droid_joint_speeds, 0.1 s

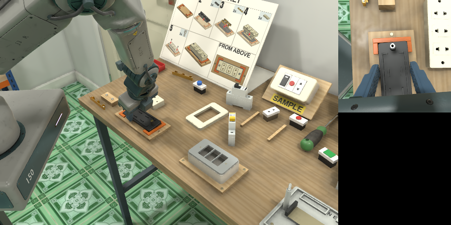R joints 11 54 43 127 -28 15 90, 356 257 32, -23 39 -89, 70 70 13, 49. Torso joints 567. Camera 551 -530 636, -10 79 -61, 99 6 -9

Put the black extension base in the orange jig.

[-0.09, 0.10, 0.01, -0.27, 0.16, 0.53, 0.07, 0.61, -0.001]
